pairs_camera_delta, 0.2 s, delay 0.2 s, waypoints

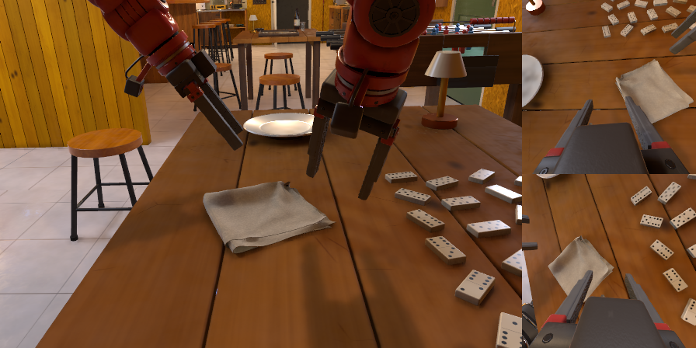R 99 5 525, -6 68 73, 87 39 -30, 60. L -43 -65 672, 58 73 36, 4 42 -91, 60. Camera 289, -3 -92 -38

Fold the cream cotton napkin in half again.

R: position x=+0 y=-1 z=+0 rotation rx=+0.0 ry=-0.1 rz=+0.1 | L: position x=-3 y=-1 z=+5 rotation rx=-0.3 ry=-0.7 rz=+0.3
